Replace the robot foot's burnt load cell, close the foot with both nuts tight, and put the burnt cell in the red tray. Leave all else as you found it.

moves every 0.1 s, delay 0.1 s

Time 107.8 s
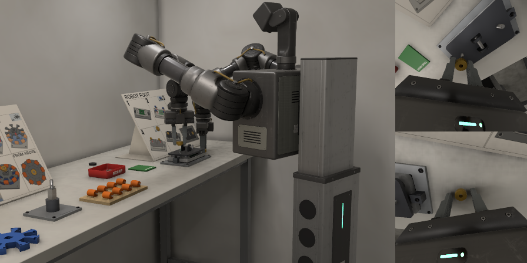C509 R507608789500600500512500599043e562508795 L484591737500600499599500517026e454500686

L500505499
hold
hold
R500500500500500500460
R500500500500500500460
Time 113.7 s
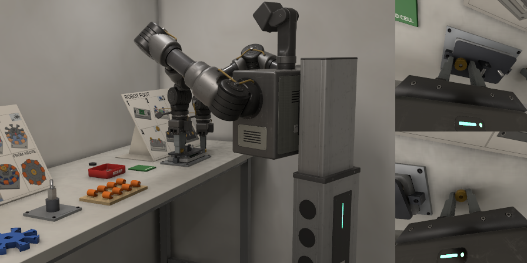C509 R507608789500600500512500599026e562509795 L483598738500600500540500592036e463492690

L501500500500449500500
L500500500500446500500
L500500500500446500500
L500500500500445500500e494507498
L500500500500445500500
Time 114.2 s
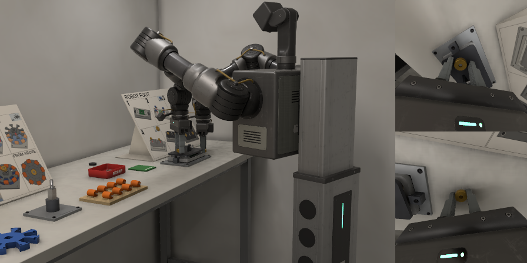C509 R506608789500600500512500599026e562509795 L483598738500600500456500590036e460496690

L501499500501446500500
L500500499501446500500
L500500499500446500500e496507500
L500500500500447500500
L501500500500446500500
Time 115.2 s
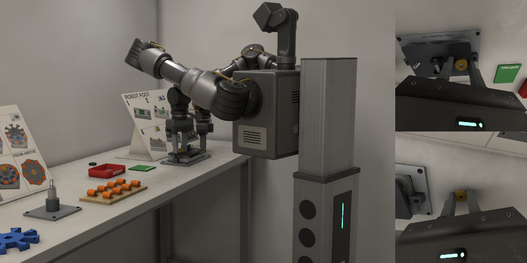C509 R506608789500600500512500599026e562509795 L483598738500600500438500421036e454505689

L500500500500446500500e497505500
L500500500500446500500e502495500
L500500500500446500500
L501500500500446500500e499502500
L500500500500446500500e501497500
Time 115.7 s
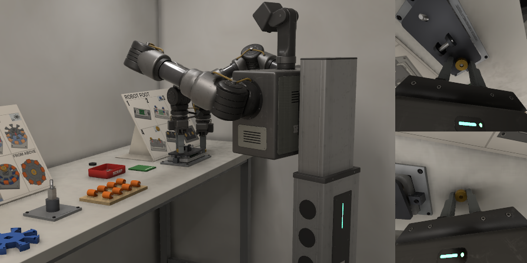C509 R506608789500600500512500599026e562509795 L483598738500600500534500406036e454507689

L500500500500445500500e502495500
L500499499500446500500
L501499499500446500500e497505499
L500500500500447500500e501497500
L500500500500465500500
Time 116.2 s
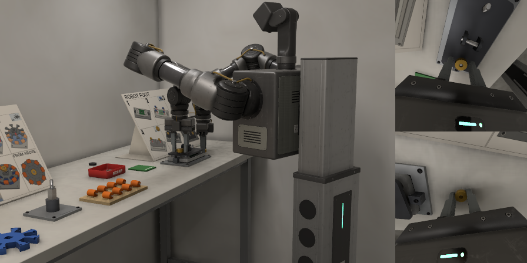C509 R507608789500600500512500599026e562509795 L483598737500600500598500479036e453507689

L500500500500486500500
hold
hold
L500499500500500500463
hold
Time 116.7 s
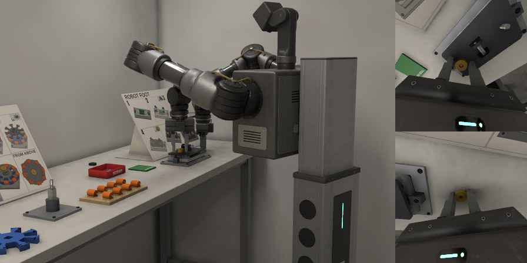C509 R506608789500600500512500599026e561509795 L483598738500600500599500510036e454506689

hold
hold
L500500500500502500500
L500500500500518500500e502495499
L500500500500539500500
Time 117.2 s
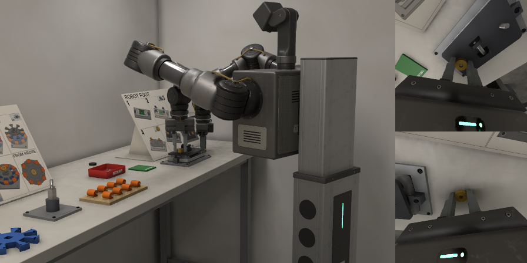C509 R506608789500600500512500599026e561509795 L483598738500600500600500507026e454506689

L500500500500551500500
L500500500500553500500e504491500
L500500500500554500500
L500500500500555500500
L500500500500555500500e506490500
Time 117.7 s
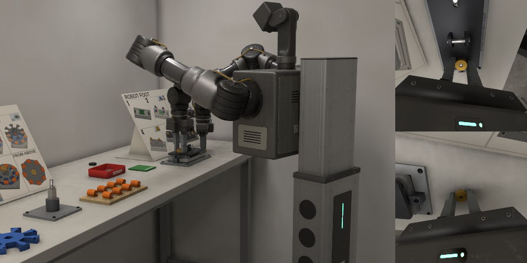C509 R507608789500600500512500599026e562509795 L484598738500600500564500423026e456502689

L500500500500554500500
L499500500500554500500
L499500500500554500500e506491501
L499500500500555500500
L499500501500554500500
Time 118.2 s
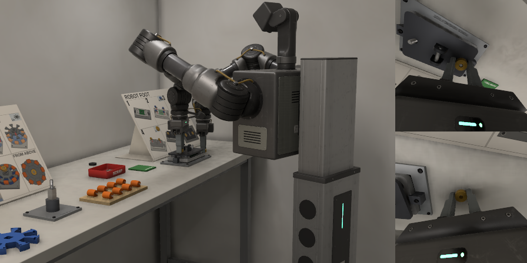C509 R507608789500600500512500599026e562509795 L484598737500600500469500405026e459497689

R500500500 L499500501500554501500e508491502
L500500501500554501500
L500500501500554500500
L500500501500554500500
L500500501500554500500e502498501
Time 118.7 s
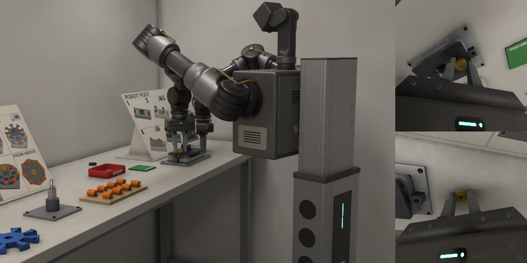C509 R507608789500600500512500599026e562509795 L483598737500600500403500475026e462493690

L500500501500554500500
L500500501500554500500
L500500501500554500500e499501500
L500500501500554500500
L500500501500553500500
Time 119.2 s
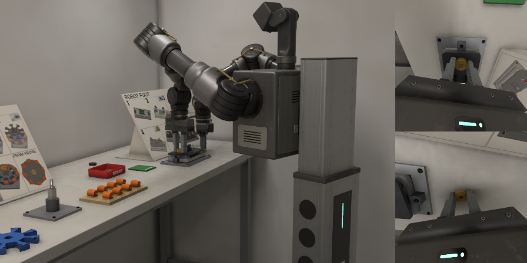C509 R507608789500600500512500599026e562509795 L483598737500600500428500569026e463492690

L501500501500554500500e499502500
L501500501500554500500
L501500501500554500500
L501500500500552500510
L501500500500536500500
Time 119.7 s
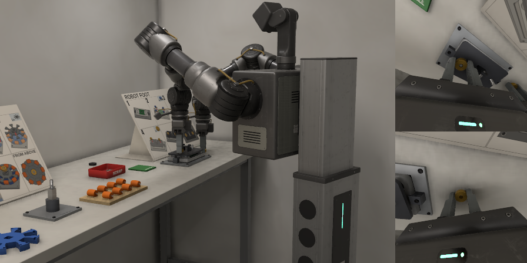C509 R506608789500600500512500599026e562509795 L483598737499600500519500598026e464491690

L501500500500516500500
hold
L499500500500498500500
L500500500500481500500
L500500500500460500500
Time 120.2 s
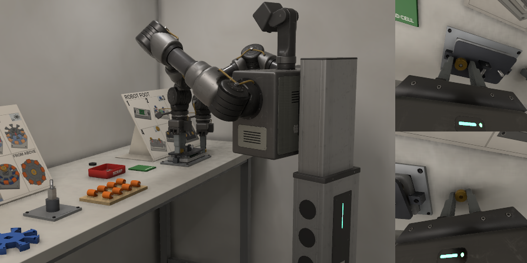C509 R507608789500600500512500599026e562509795 L483598738500600500537500593036e465490691

L500500500500449500500e493507498
L500500500500446500500
L501500500500446500500
L500500499500446500500e493507498
L500500499501447500500
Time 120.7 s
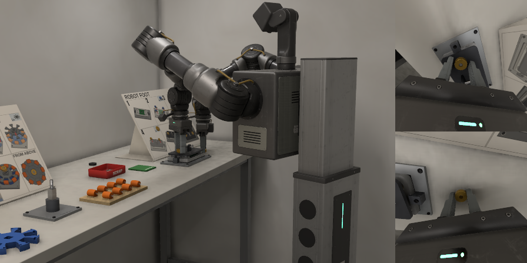C509 R507608789500600500512500599026e562509795 L484598738500600500446500584036e461495690

L500500500501446500500
L500500500500445500500
L500500500500446500500e496506500
L500500500500447500500
L500500500500447500500
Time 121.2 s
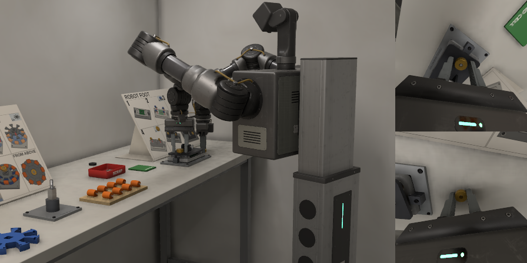C509 R506608789500600500512500599026e562509795 L483598738500600500400500499036e458499689

L500500500500446500500
L500500499500446500500e496507500
L500499500500446500500
L501500500500446500500
L501500500500447500500
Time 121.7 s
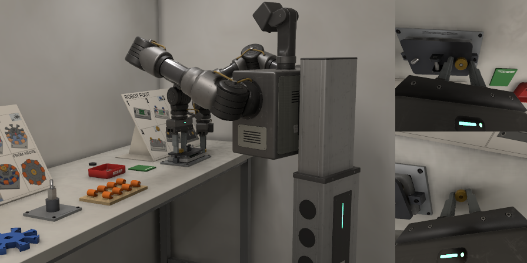C509 R507608789500600500512500599026e562509795 L483598738500600500447500415036e455503689

L500500500500446500500e497506500
L500500500500445500500
L500500500500446500500
L500500500500447500500e501496499
L500500500500446500500
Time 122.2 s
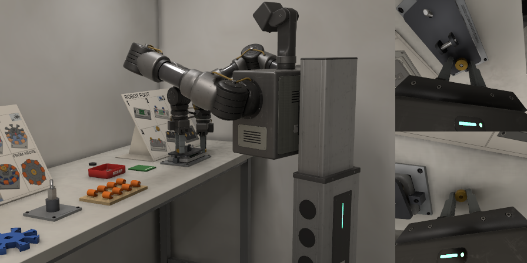C509 R507608789500600500512500599026e562509795 L483598738500600500544500410036e453508689

L501499500500447500500
L500500499500446500500e500498499
L500500499500446500500e503494500
L501500500500448500500
L500500500500464500500
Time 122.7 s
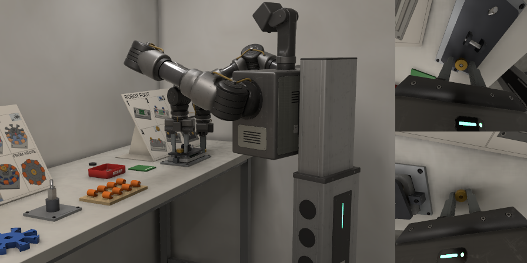C509 R507608789500600500512500599026e562509795 L483598737499600500599501489036e454506689

L499500500500486500500
hold
hold
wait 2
L500500500500500500463
hold
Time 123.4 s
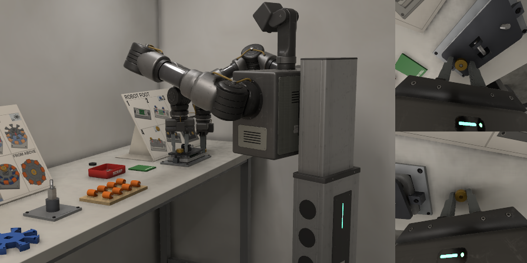C509 R507608789500600500512500599026e562509795 L483598738500600500599500510036e453508689

hold
hold
hold
hold
L500500500500508500500
L500500500500529500500e503493500
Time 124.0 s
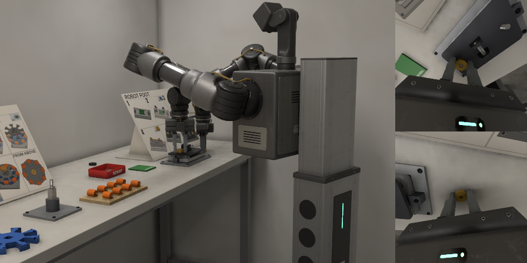C509 R507608789500600500512500599026e562509795 L483598738500600500599500510026e453508689

L500500500500546500500
L500500500500553500500
L500500500500554500500e504491500
L500500500500555500500
L500500500500554500500
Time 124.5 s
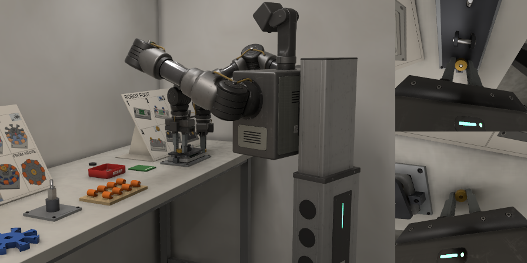C509 R507608789500600500512500599026e562509795 L484598738500600500578500437026e455504689

L500500500500554500500e505491500
L499500500500554500500
L499500500500554500500
L499500500500554500500e507490501
L499500500500554501500
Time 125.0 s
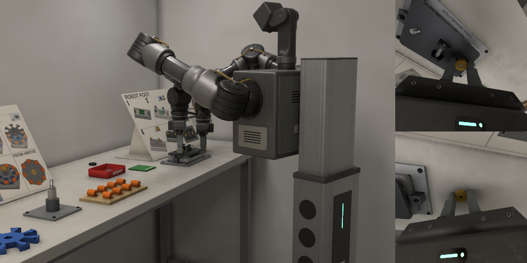C509 R507608789500600500512500599026e562509795 L484598737500600500488500401026e457500689

L499500501500554501500
L499500501500553500500
L500500501500554500500e507491501
L500500501500554500500
L500500501500554500500
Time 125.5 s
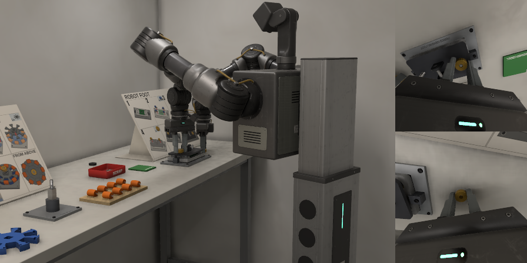C509 R507608789500600500512500599026e562509795 L483598737500600500410500457026e461495690

L500500501500554500500
L500500501501554500500e502497500
L500500501501555500500
L500500501500554500500
L500500501500555500500e499502500
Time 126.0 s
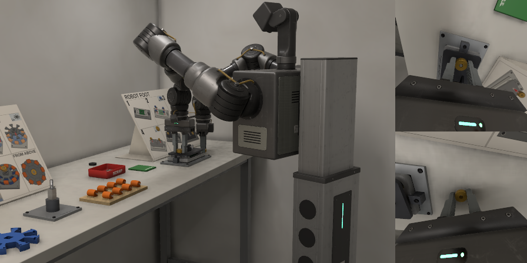C509 R507608789500600500512500599026e562509795 L483598737500600500415500552026e463492690

L500500501500554500500
L500500501500553500500e500500500
L501500501500555500500e497502500
L501500500500554500500
L501500500500546500511
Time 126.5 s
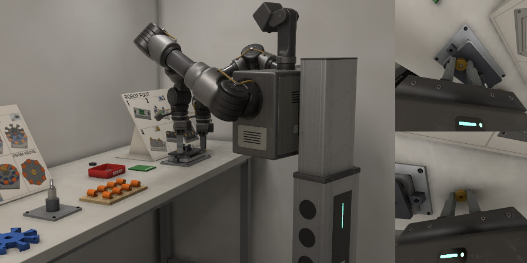C509 R507608789500600500512500599026e562509795 L483598737500600500499500600026e463492690

L501500500500526500500
hold
hold
L499499500500491500500
L499499500500472500500
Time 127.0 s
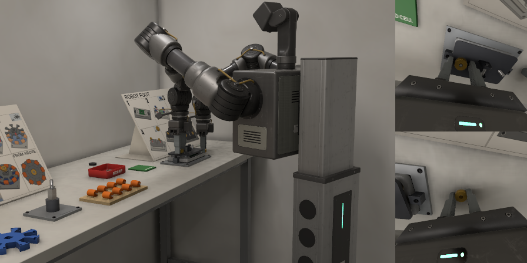C509 R507608789500600500512500599026e562509795 L484598738500600500541500591037e464491690

L500500500500455500500
L501500500500448500500
L500500499500446500500
L500500500500448500500e495506498
L500500500500448500500
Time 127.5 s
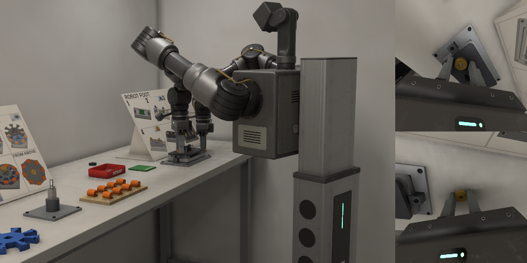C509 R507608789500600500512500599026e562509795 L483598738500600500466500594037e460495690

L500500500500447500500
L500500500500447500500
L500500500500447500500
L500500500500447500500e496506500
L500500500500447500500
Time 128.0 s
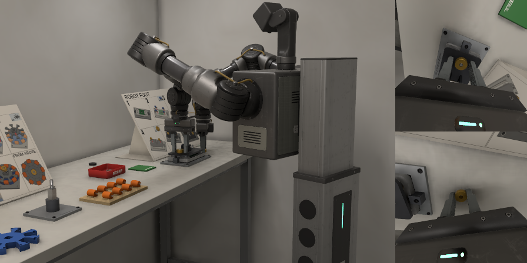C509 R507608789500600500512500599026e562509795 L483598738500600500403500524037e457500689

L501500499500448501500
L500500500500448501500
L500500500500447500500
L500500500500447500500e496506499
L500500500500448500500
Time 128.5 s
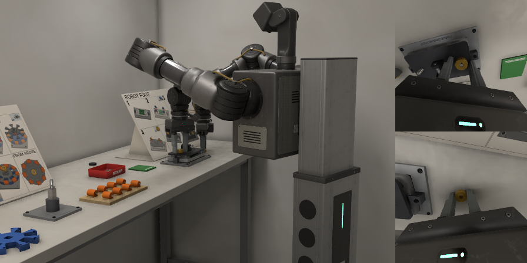C509 R507608789500600500512500599026e562509795 L483598738500600500426500433037e455504689

L500500500500448500500
L500500500500447500500
L500500500500447500500e500499500
L501500499500447500500e503494500
L501499499500448500500
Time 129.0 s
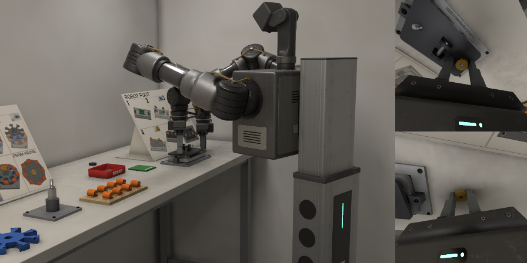C509 R506608789500600500512500599026e562509795 L483598738500600500515500401037e453507689

L500500500500447500500e498504500
L500500500500447500500e501497500
L500500500500456500500e502495500
L500500500500476500500
hold
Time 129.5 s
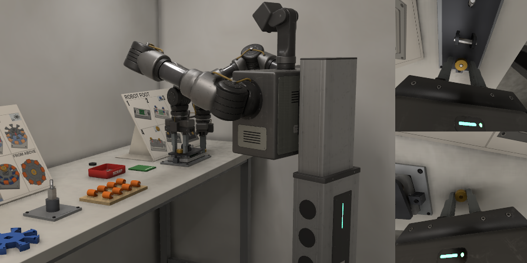C509 R506608789500600500512500599026e562509795 L483598738500600500588500453037e454506689

L500500500500499500500
L500500500500500500463
hold
hold
hold
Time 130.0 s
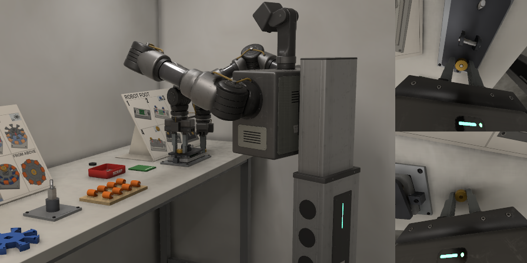C509 R507608789500600500512500599026e562509795 L484598738500600500591500459026e454507689

L500499500500508500500
L500499500500528500500
L500499500500545500500e504491500
L500499500500551500500
L500499500500552500500
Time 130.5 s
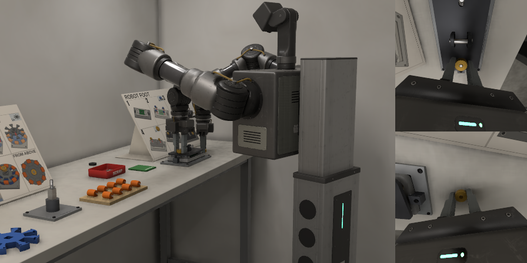C509 R507608789500600500512500599026e562509795 L484598738500600500571500429026e454505689

L499499500500552500500e505491500
L499499500500552500500
L499499500500552500500
L499499500500552500500e506490501
L499499501500551500500
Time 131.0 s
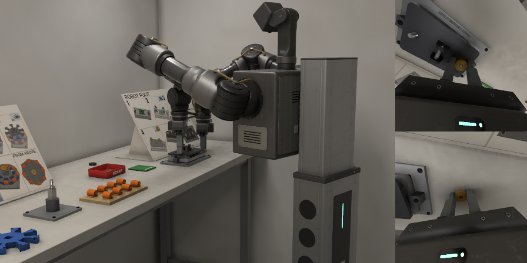C509 R507608789500600500512500599026e562509795 L484598737500600500481500402026e456501689

L499499501500551501500
L499499501500552501500
L500499501500552500500e507490500
L500499501500552500500
L500499501501552500500
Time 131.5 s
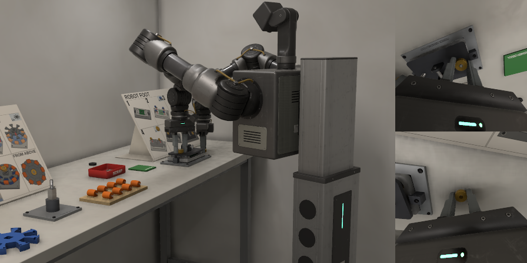C509 R507608789500600500512500599026e562509795 L483598737500600500409500459026e460496690

L500499501501552500500e507491501
L500499501500552500500
L500499501500552500500
L500499501500553500500e500500500
L500499501500552500500
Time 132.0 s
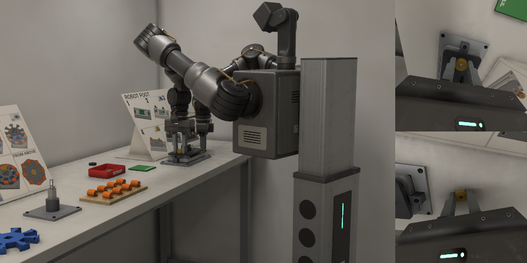C509 R507608789500600500512500599026e562509795 L483598737500600500415500552026e463492690

L501499501500552500500
L501499501500552500500e498501499
L501499501500544500500
L500499500500526500500
hold
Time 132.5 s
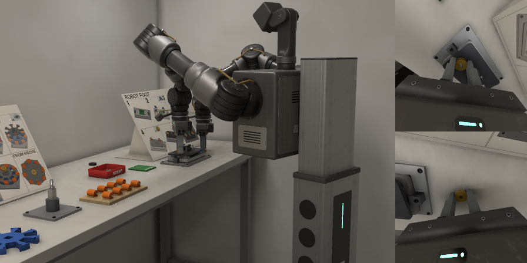C509 R507608789500600500512500599026e562509795 L483598737500600500489500599026e463493690

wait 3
L501499500
hold
hold
L501498500500501499514
hold
hold
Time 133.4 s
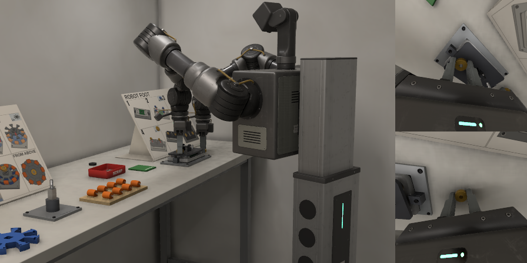C509 R506608789500600500512500599026e562509795 L483598737500600500496500600026e463492690

hold
R500499500 L500498500
R500496500 L500491500
R500490499500495500500 L498482496500500501508
R500481498500482500500 L493474485
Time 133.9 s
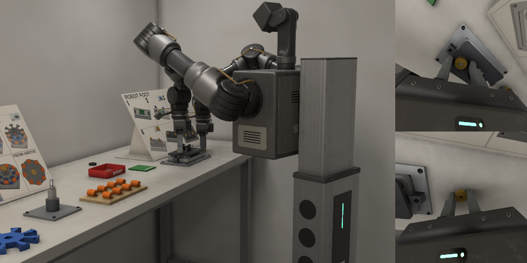C509 R506608789500600500512500599026e562509795 L483596738500600500496500600040e463491689

R499472496500468500500 L487474473500500500510
R497466493500459500500 L479481460
R495467487500456500500 L476491454
R492471480500454500500e497479484 L475496453e472502452
R489478474500454500500 L478497458e472510455
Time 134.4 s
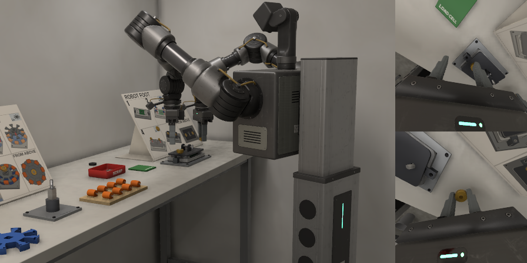C509 R505594786499600500455500589026e563496789 L476586722500600500496500600058e456483672

R487488469500454500500 L483498467
R486495466500453500500 L489499478
R486500465500454500500 L495499490
R487504467500455500500
R489509473500459500500
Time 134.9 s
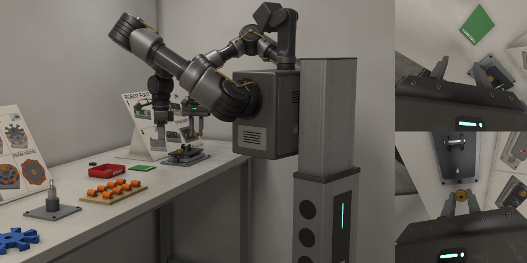C509 R499588769500600500403500524026e556489777 L468585707500600500497500600058e448486655

R492512480499468500500 L501500501500500500500
R496512490499483500500
R499509497500495500500
hold
L500500500
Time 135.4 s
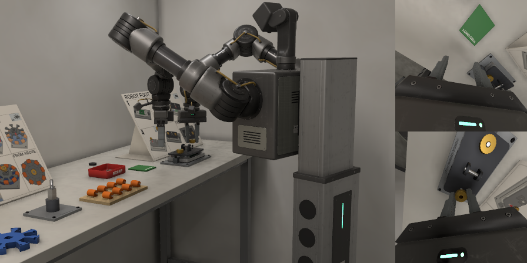C509 R495593760500600500403500477026e550491771 L468585707500600500496500600058e448486655

hold
hold
hold
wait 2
L500500500
hold
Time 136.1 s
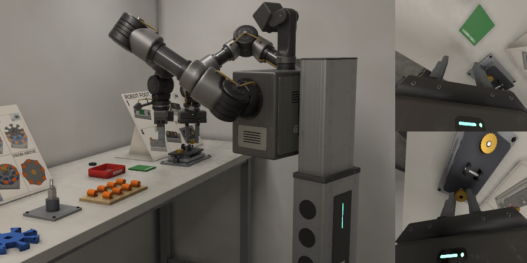C509 R495593760500600500403500478026e550491771 L468585707500600500496500600058e448486655

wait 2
R500501501
R500503501
R500504500
R500504500
R501505500
R501506500
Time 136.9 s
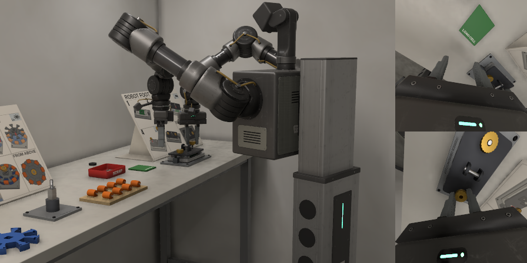C509 R495595761500600500403500478026e550492771 L468585707500600500496500600058e448486655

R500506500
R500505500
R500503500
hold
R500500500
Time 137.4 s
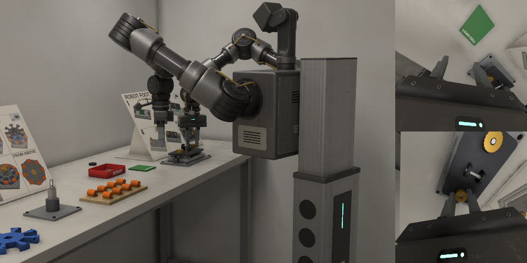C509 R495597761500600500403500478026e549494772 L468585707500600500496500600058e448486655

hold
hold
R500500500500516500500
R500500500500537500500
R500500500500550500500
R500500500500553500500
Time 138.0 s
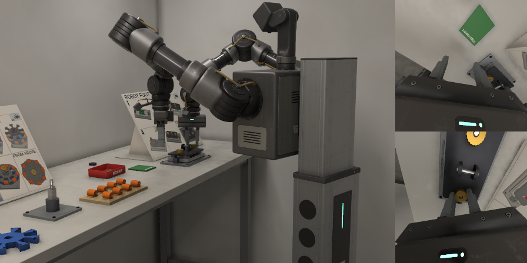C509 R495597761500600500401500513026e549495774 L468585707500600500496500600058e448486655

R500500500500553500500
R500500500500554500500
R500500500500554500500e500510507
R500500500500554500500
R500500500500554500500
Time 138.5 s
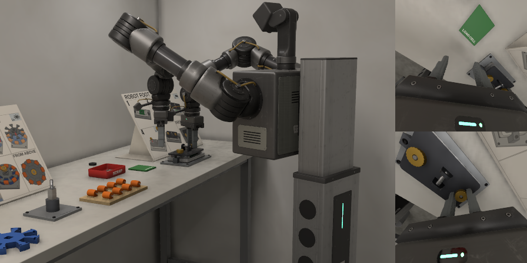C509 R495597761500600500458500591026e550502779 L468585707500600500496500600058e448486655

R500500500500554500500
R500500500500554500500
R500500500500554500500
R500500500500554500500e500504502
R500500501500553500500e500500500
